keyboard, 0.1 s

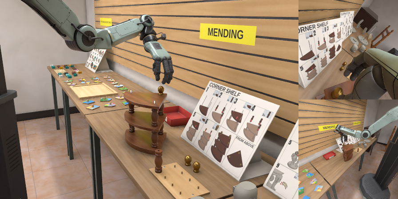R 56 282 1267, 0 100 0, 49 0 -87, 48, tips 19 23 149, 31 90 150, 8 90 150, -13 48 79. Base. Camera 576, 0 29 96, 100 0 0

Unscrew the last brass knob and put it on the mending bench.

> f7 w1 e4 x1
